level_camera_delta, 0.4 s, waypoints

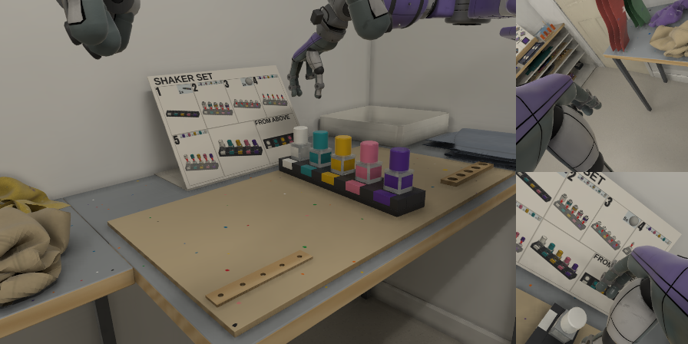R 112 105 963, -1 100 0, -58 0 81, 59, tips 15 10 124, 24 84 126, 6 84 125, -10 40 65. L -5 -13 188, 0 100 0, 99 0 14, 96, tips 15 12 123, 21 -106 124, 4 -106 125, -13 -107 122. Base. Camera 318, -2 30 95, 100 5 0

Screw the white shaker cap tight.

R546457456500500499524t500487500i500512500m500512500r500500501 L500500500 B500500500
